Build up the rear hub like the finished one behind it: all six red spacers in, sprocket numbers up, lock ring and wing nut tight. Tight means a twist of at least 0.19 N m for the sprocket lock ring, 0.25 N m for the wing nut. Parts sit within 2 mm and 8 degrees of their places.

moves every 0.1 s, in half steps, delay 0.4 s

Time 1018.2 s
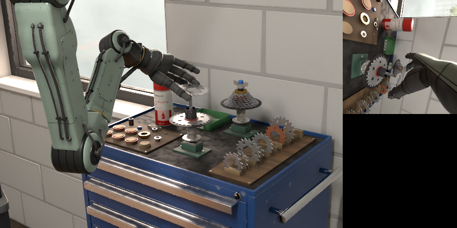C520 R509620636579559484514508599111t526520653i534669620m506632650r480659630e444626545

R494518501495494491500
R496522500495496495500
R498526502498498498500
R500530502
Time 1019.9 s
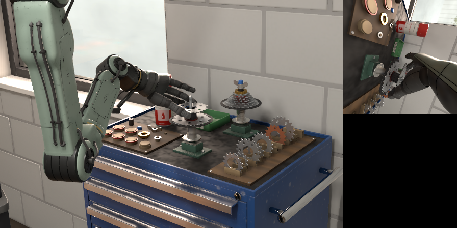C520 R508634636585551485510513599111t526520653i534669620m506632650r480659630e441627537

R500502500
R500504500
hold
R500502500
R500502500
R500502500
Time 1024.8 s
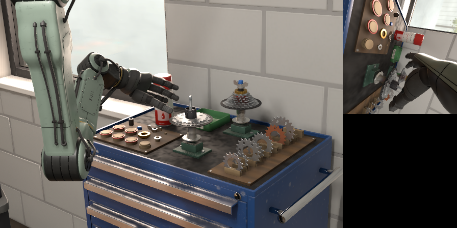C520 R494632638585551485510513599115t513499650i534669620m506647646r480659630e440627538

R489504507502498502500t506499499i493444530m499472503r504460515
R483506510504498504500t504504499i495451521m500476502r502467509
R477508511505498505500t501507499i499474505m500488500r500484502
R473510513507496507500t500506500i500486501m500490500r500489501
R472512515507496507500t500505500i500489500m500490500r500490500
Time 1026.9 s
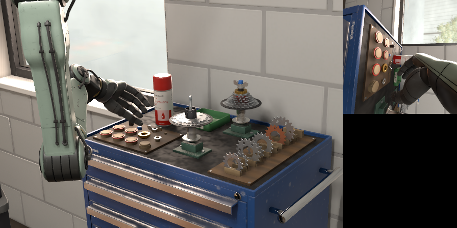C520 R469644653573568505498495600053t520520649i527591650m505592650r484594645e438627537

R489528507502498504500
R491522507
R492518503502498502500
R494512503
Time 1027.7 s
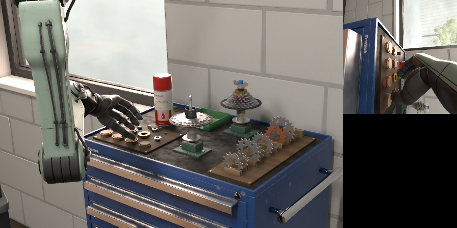C520 R463657657570571511496489599055t520519649i527592650m505593650r484594645e438627536

hold
hold
R500502500
R500504500
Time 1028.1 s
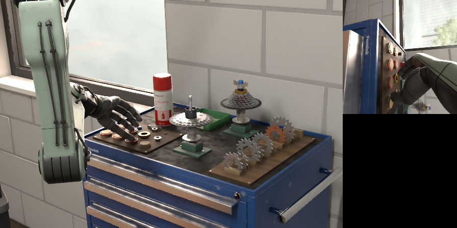C520 R463657657569571511496489599055t520519649i527592650m505593650r484594645e438627536

R500508500
R500510500
R500510498
R498510498
R498512500
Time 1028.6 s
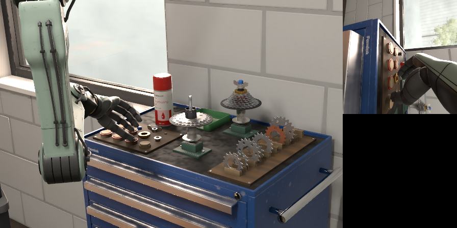C520 R462658657569571511496489599055t520519649i527592650m505593650r484594645e438627536

R500510500
R502508500
R500508500
R500506500
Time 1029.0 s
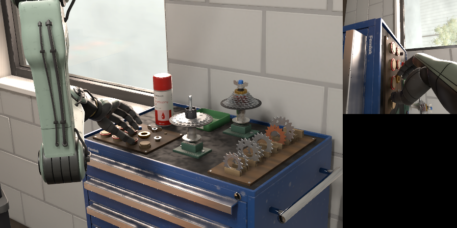C520 R462660657569571511496489599055t520519649i527592650m505593650r484594645e438628536

R498504500
hold
R500500500
hold
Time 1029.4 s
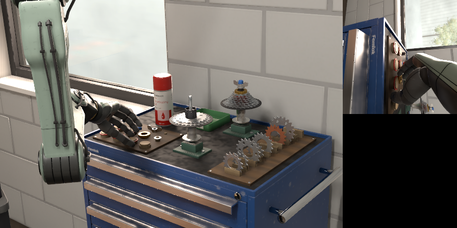C520 R462662657569571511496489599055t520519649i527592650m505593650r484594645e438628535

Rt501501500i500499500m500499500r500499500
Rt500505500i500495500m500496500r500495500
Rm500492500r500495500
Rt500505500i500495500m500495500r500495500
Rt500504500i500495500m500495500r500495500
Rt500504500m500497500r500495500
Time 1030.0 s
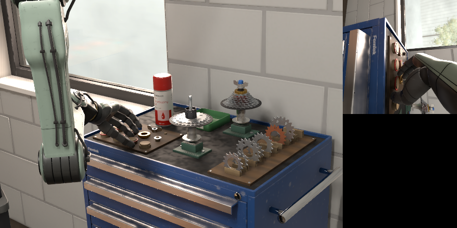C520 R462663657569571511496489599054t519519649i527592650m505593650r484593645e438628535

Rt500504500r500497500
Rt500502500m500501500r500496500
Rt501505499i500496499m500500499r500496500
hold
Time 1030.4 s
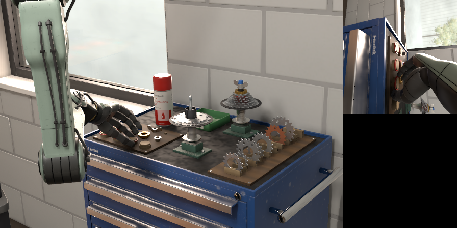C520 R462663657569571511496489599042t519525649i527586650m505586650r484587646e438628535

Rt501506499i500494499m500497500r500497500
hold
hold
R500494500
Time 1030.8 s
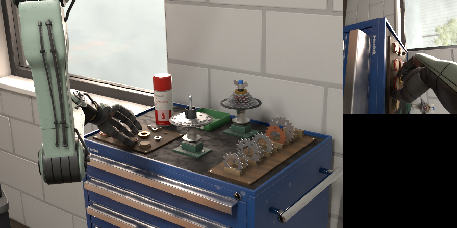C520 R462663657569571511496489599038t519527649i527584650m505584649r484581645e438628535

R500488500
R500486500
R500486498
R500482500
R500474500
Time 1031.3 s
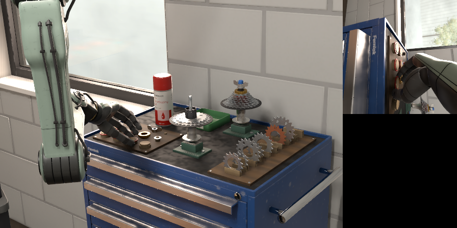C520 R462662657569571511496489599037t519527649i527584650m505582649r484578645e438628535

R500462502
R502452502
R502444502
R502440500
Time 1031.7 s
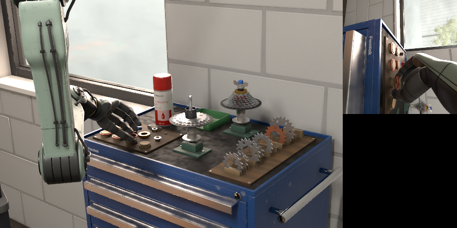C520 R462658657569571511496489599037t519527649i527584650m505582649r484578645e438627536

R504436498
R509438495
R521442493
R535448490
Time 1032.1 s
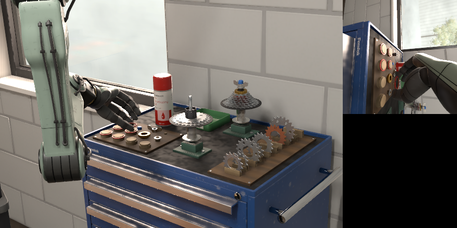C520 R462648657569571511496489599037t519527649i527584650m505582649r484578645e438627538

R545458487
R551466486
R550466484
R550466484
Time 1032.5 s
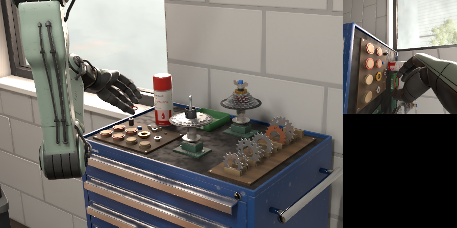C520 R466633656569571511495489599037t519527649i527584650m505582649r484578645e438627541

R550466482
R550466482
R550468484
R553470486500502498500
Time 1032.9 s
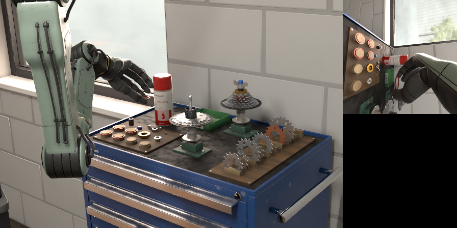C520 R475626653569572511496489599037t519527649i527584650m505582649r484578645e439627541

R555474486
R554482484
R558492481
R560504481
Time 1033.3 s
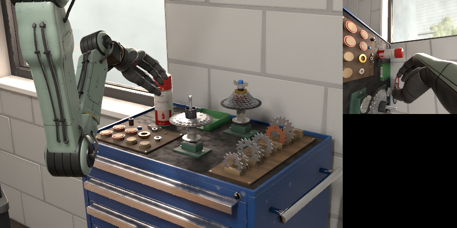C520 R488618648569571511496489599037t519527649i527584650m505582649r484578645e442627543

R558512481
R550520482
R533536486
R515550492
